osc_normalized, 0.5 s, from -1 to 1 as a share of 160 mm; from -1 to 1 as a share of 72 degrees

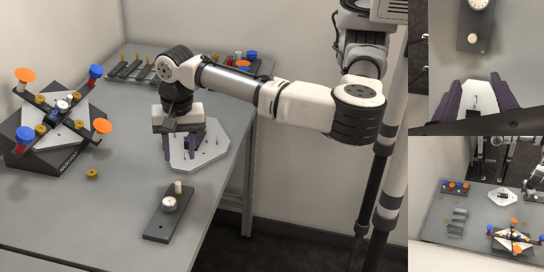R 600 279 942, 0 -1 -100, 92 38 0, 44. Base. Camera 289 1085 1573, 25 -79 -56, -96 -29 -1

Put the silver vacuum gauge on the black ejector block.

[-0.055, 0.564, -0.067, -0.001, 0.003, 0.234, 0.19, 0.000, 0.000, 0.000]
